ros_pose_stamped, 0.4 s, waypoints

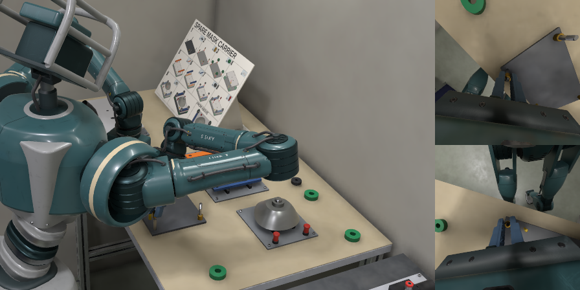R 227 -123 68, -42 -4 -91, -11 99 0, 13. L 308 61 53, 0 0 -100, 30 -96 -1, 13. Base. Camera -671 -1014 1002, 68 54 -50, 65 -76 6
right_pose: {position: {x: 0.2271, y: -0.1232, z: 0.0679}, orientation: {x: 0.055, y: -0.975, z: 0.010, w: 0.214}}
right_gripper: {position: 0.0129}
left_pose: {position: {x: 0.3082, y: 0.0609, z: 0.0534}, orientation: {x: -0.989, y: -0.149, z: 0.002, w: 0.002}}
left_gripper: {position: 0.0129}
base: {forward: 0.0000, left: 0.0000, turn_left: 0.000}

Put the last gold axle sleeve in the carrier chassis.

right_pose: {position: {x: 0.2280, y: -0.1233, z: 0.0396}, orientation: {x: 0.055, y: -0.975, z: 0.010, w: 0.214}}
right_gripper: {position: 0.0002}
left_pose: {position: {x: 0.3086, y: 0.0617, z: 0.0268}, orientation: {x: -0.989, y: -0.149, z: 0.001, w: 0.002}}
left_gripper: {position: 0.0002}
base: {forward: -0.0001, left: 0.0002, turn_left: 0.000}
